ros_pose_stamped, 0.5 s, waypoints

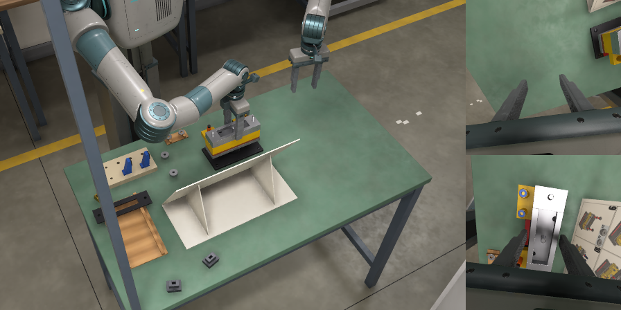R 437 87 118, 0 -1 -100, 98 -21 0, 68. L 490 375 187, 0 0 -100, -41 -91 1, 68. Base. Camera 1385 -773 1506, -47 43 -77, 66 76 2
right_pose: {position: {x: 0.4374, y: 0.0867, z: 0.1182}, orientation: {x: 0.778, y: 0.628, z: 0.000, w: 0.003}}
right_gripper: {position: 0.0682}
left_pose: {position: {x: 0.4897, y: 0.3746, z: 0.1870}, orientation: {x: 0.978, y: -0.208, z: -0.002, w: 0.003}}
left_gripper: {position: 0.0680}
base: {forward: 0.0000, left: 0.0000, turn_left: 0.000}

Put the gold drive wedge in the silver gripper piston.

right_pose: {position: {x: 0.4338, y: 0.0736, z: 0.1391}, orientation: {x: 0.779, y: 0.628, z: 0.001, w: 0.005}}
right_gripper: {position: 0.0680}
left_pose: {position: {x: 0.4895, y: 0.3737, z: 0.1874}, orientation: {x: 0.978, y: -0.208, z: -0.002, w: 0.003}}
base: {forward: 0.0000, left: 0.0002, turn_left: 0.001}
